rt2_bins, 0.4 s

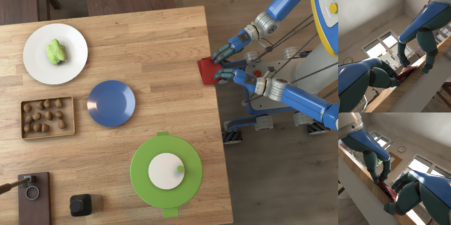R 369 -13 763, 69 32 -64, 58 27 77, 44, tips 15 17 124, 21 76 126, 4 76 125. L 376 59 761, 73 -25 -64, -60 22 -77, 3, tips 15 -48 124, 21 -66 124, 4 -66 127. Base. Camera 620 470 2160, -2 -21 -98, -99 11 0

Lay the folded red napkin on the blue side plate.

0 128 132 129 128 128 128 148 128 131 127 128 125 127 128 128 128 128 131 128 128 128 127 255 128 128 128 128 128 128 128 128 128 128 128 128
